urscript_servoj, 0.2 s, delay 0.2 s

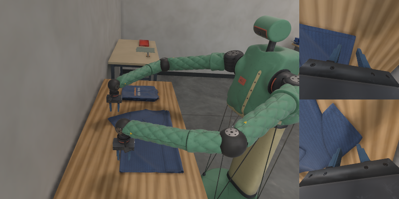R joints 69 49 -77 75 -103 84 -48, 906 -448 88, -1 0 -100, 96 -29 -1, 45. L joints 79 21 -92 67 82 -80 -60, 954 61 89, 0 -1 -100, 95 -30 0, 46. Torso joints 750. Base. Camera 1146 881 910, -32 -82 -47, -94 33 6
servoj([1.2050, 0.8485, -1.3413, 1.3081, -1.7968, 1.4599, -0.8356]) # right
rq_move(150) # right
servoj([1.3711, 0.3608, -1.6019, 1.1647, 1.4346, -1.3907, -1.0539]) # left
rq_move(148) # left
set_torso([0.750])
set_base([0.000, 0.000, 0.0000])

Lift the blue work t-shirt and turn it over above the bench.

servoj([1.1701, 0.8266, -1.3473, 1.2701, -1.8126, 1.4054, -0.8482]) # right
servoj([1.3295, 0.3617, -1.6059, 1.1578, 1.4065, -1.3587, -1.0466]) # left
set_base([0.000, 0.000, -0.0002])
